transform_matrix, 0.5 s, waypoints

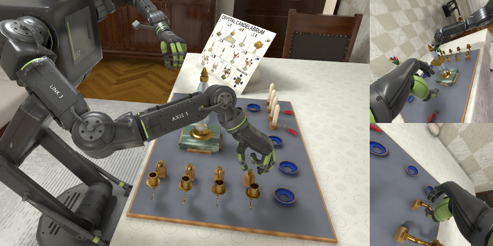R 651 -249 95, 0 -11 -99, 100 0 0, 24, tips 15 28 123, 24 67 125, 6 67 124, -10 40 65, -21 39 59. L 365 143 210, 20 -45 -87, -63 62 -47, 42, tips 15 -18 124, 24 -76 126, 7 -75 125, -10 -40 66, -22 -39 59. Base. Camera 549 -860 616, -11 83 -54, 99 14 1
right matrix: -0.001 1.000 -0.002 0.651 0.994 0.000 -0.106 -0.249 -0.106 -0.002 -0.994 0.095; gripper: 0.024; thumb: 0.015 0.028 0.123; index: 0.024 0.067 0.125; middle: 0.006 0.067 0.124; ring: -0.010 0.040 0.065; little: -0.021 0.039 0.059
left matrix: -0.752 -0.627 0.203 0.365 -0.641 0.624 -0.446 0.143 0.153 -0.466 -0.871 0.210; gripper: 0.042; thumb: 0.015 -0.018 0.124; index: 0.024 -0.076 0.126; middle: 0.007 -0.075 0.125; ring: -0.010 -0.040 0.066; little: -0.022 -0.039 0.059
base: 0.000 0.000 0.000

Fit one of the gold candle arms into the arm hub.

right matrix: -0.001 1.000 -0.002 0.651 0.994 0.000 -0.106 -0.249 -0.106 -0.002 -0.994 0.091; thumb: 0.015 0.027 0.125; index: 0.024 0.066 0.125; middle: 0.006 0.066 0.125; ring: -0.010 0.040 0.066
left matrix: -0.752 -0.627 0.204 0.365 -0.641 0.624 -0.446 0.143 0.152 -0.466 -0.871 0.210; thumb: 0.015 -0.019 0.124; index: 0.024 -0.075 0.126; ring: -0.010 -0.040 0.065; little: -0.021 -0.040 0.059
